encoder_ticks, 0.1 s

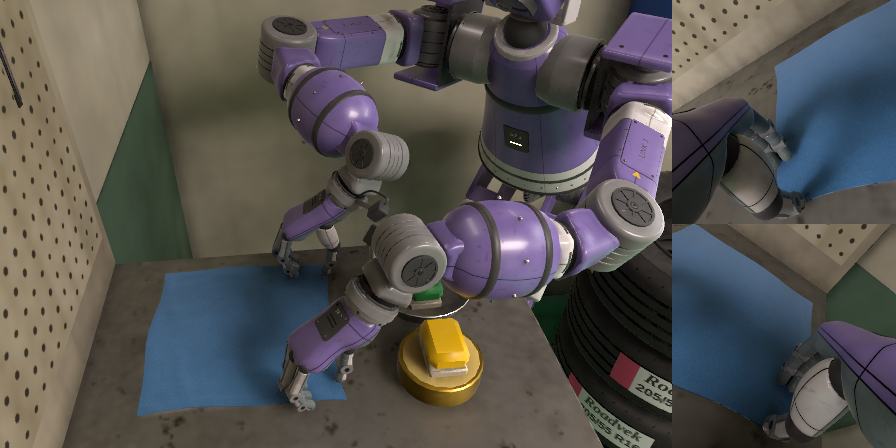R joints 131 25 -104 101 -114 100 -54, 554 -105 875, -1 2 -100, 62 -78 -2, 35, tips 15 22 125, 21 72 125, 4 71 125, -12 73 122. L joints 110 17 -66 59 64 -64 8, 706 46 875, -1 1 -100, -87 50 1, 35, tips 15 -21 125, 21 -71 125, 4 -72 125, -12 -72 122. Torso joints 328. Camera 1044 343 1484, -61 -49 -62, -62 78 0
3540,2337,866,3197,755,3181,1438,35,15,22,125,21,72,125,4,71,125,-12,73,122,3295,2247,1292,2725,2771,1322,2144,35,15,-21,125,21,-71,125,4,-72,125,-12,-72,122,328

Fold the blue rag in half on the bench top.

3535,2335,863,3190,757,3177,1435,36,15,22,125,21,72,126,4,72,125,-12,73,122,3293,2244,1290,2716,2772,1321,2139,35,15,-21,125,21,-72,126,4,-72,126,-12,-72,122,328
